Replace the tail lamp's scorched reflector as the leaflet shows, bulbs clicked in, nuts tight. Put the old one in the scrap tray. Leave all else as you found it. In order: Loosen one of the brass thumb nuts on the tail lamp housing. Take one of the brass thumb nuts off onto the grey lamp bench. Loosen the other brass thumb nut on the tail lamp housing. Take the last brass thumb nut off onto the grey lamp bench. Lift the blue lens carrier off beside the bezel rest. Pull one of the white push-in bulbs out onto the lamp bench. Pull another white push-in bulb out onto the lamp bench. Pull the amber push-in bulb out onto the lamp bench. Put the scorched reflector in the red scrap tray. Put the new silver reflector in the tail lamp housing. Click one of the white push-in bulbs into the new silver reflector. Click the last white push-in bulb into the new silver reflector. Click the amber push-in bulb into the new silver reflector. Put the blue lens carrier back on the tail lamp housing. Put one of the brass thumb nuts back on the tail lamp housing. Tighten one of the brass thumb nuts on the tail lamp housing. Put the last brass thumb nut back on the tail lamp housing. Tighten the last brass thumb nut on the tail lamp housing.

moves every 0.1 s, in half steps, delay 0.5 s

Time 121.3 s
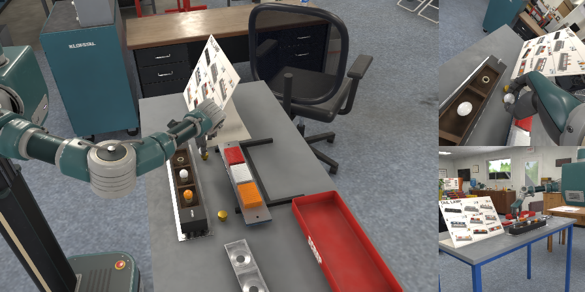C538 R478684478500600500478500597018t516531623i524564625m507565624r490542556l478542551e436625394

hold
hold
Rt501522492i498488496m499489496
Rt500508498i499496499m500496499
Rt500499500i500501500m500501500
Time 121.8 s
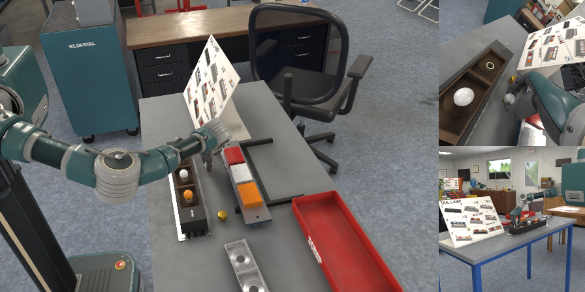C538 R478697478500600500478500597018t516531623i524564625m507565624r490542556l478542551e435631396

hold
R498500501t501499500i500502500m500502500
Rt500498500i500502500m500502500
Rt500493500i500506500m500506500r500499501l500499501
Rt500489500i500510500m500510500r500497503
Rt500491500i500507500m500507500r500498506l501498505
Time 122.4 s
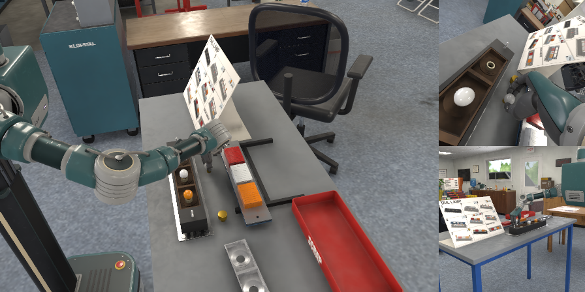C538 R478697478500600500478500597022t515529624i524566625m507566625r490542556l478542551e435631396

Rl500499503
R498496501l501499506
R498478501t500500501m500500501r500500502
R498458501r500500502l501499504e503476493
R496436501r500500502l500500502e505464489
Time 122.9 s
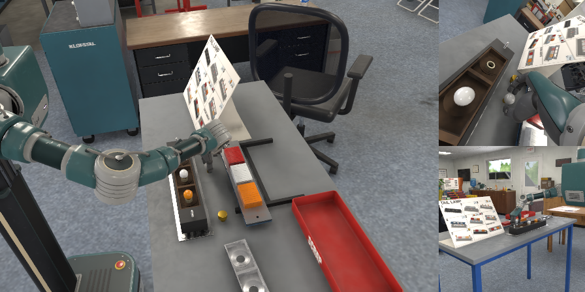C538 R478697478500600500478500597040t515520624i524575625m507575625r490540559l478541552e435631396

R489432495r500500502l500500501e502464482
R468444476r500500502e492470457
R446466455
R426486437
R421498433
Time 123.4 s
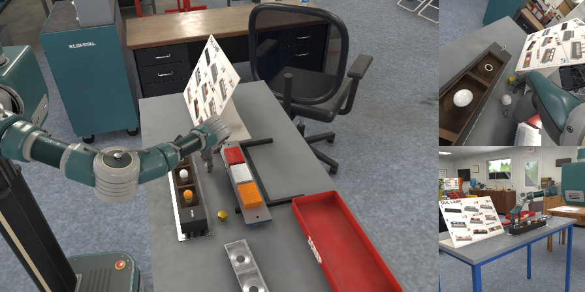C538 R478688478500600500478500597042t515518625i524575625m507576626r490540564l479539559e435626394

R434514444
R453526465
R477536484e487508482
R490536497
R498522501
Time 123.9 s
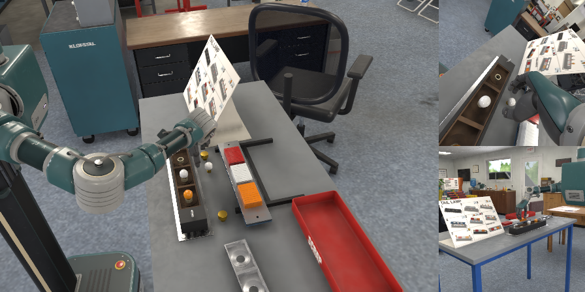C538 R466682466501600500478500597042t515519625i524575625m507576626r490540566l479539559e429622377

hold
hold
Rt500503500i500498501m500497500
Rt500509500i500493501m500491500
Rt500513500i500488500m500487500
